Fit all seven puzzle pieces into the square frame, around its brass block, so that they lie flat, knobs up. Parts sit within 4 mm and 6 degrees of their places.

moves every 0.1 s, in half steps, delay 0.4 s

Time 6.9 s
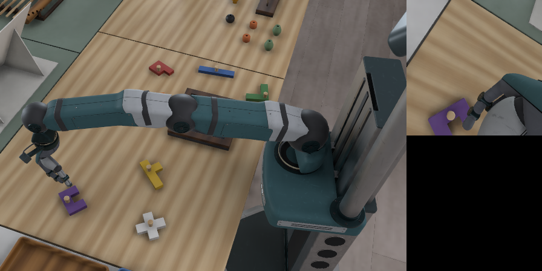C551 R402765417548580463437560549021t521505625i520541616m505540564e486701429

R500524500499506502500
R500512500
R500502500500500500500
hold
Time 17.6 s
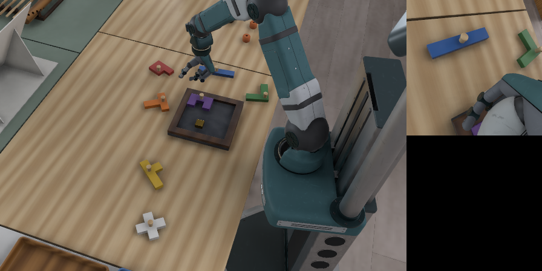C551 R491771533445582481581557513021t521504625i520541616m505540564e536656479

R446520560505462505500
R462526541505474504500
R480524521503486503500
R492518508
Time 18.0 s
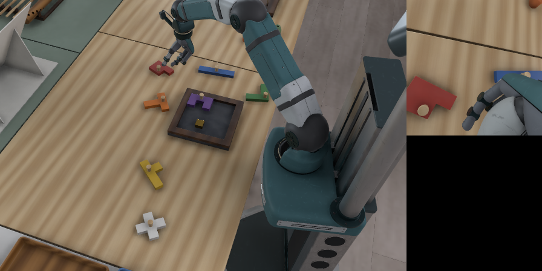C551 R474772552454580462565560546021t521504625i520541616m505540564e528674491

hold
R500502500
hold
hold
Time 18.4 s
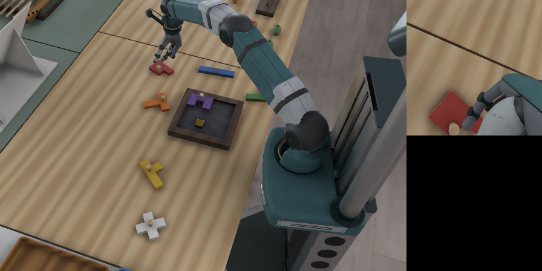C551 R465776561461580454553560560021t521504625i520541616m505540564e523690497

R500506500
R500512500
R501520498
R501522498
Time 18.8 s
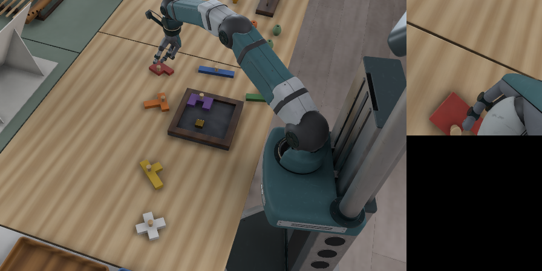C551 R465777561461580454552560560021t521504625i520541616m505540564e523690497

R500522500
R500518500
R500512500
R499506498
